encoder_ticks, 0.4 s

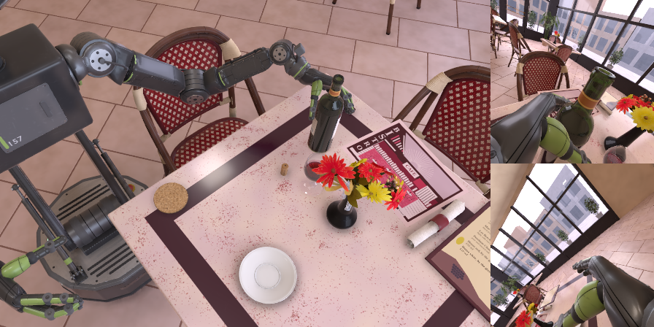R joints 42 37 -21 123 -131 51 -81, 519 -84 351, 26 96 -10, 97 -26 2, 96, tips 15 -12 123, 21 106 124, 4 106 125, -13 107 122, -28 104 102. L joints 19 44 46 76 51 -66 35, 484 678 170, 76 -38 -53, -45 -89 -1, 96, tips 15 12 123, 21 -106 124, 4 -106 125, -13 -107 122, -28 -104 102. Torso joints 322. Camera 882 4 1050, -40 36 -84, 64 77 2
2523,2468,1813,3444,555,2631,1132,96,15,-12,123,21,106,124,4,106,125,-13,107,122,-28,104,102,2264,2551,2576,2908,2632,1301,2441,96,15,12,123,21,-106,124,4,-106,125,-13,-107,122,-28,-104,102,322

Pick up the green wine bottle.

2523,2468,1813,3444,555,2631,1132,96,15,-12,123,21,106,124,4,106,125,-13,107,122,-28,104,102,2266,2550,2573,2908,2629,1302,2444,96,15,8,124,21,-101,125,4,-101,125,-13,-102,122,-28,-101,104,322
